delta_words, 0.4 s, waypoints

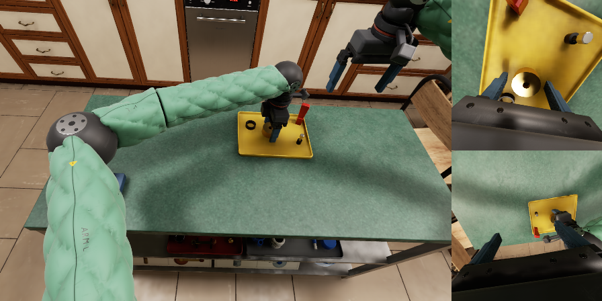R 319 340 439, 0 100 0, -100 0 -5, 110. L 181 598 523, 0 100 0, 10 0 -100, 76. Camera 619, 4 81 58, 100 -5 0

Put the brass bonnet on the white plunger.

R right 0 L down 3 away 1 tipaway 0
